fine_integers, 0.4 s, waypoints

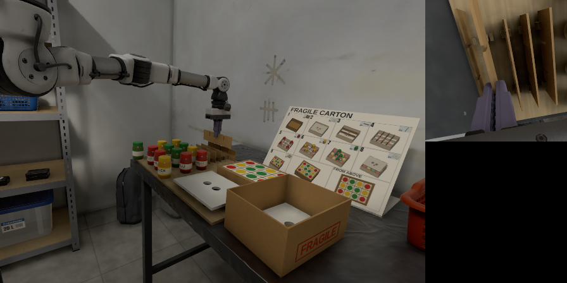R 887 224 116, 0 0 -100, -100 -2 0, 2. Base. Camera 300 -546 302, 58 79 -22, 81 -58 6
88741,22397,11608,-22469,21918,11,232,0,0,0

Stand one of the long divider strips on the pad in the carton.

87178,18355,16250,-20871,23475,-23,0,-2,-1,0
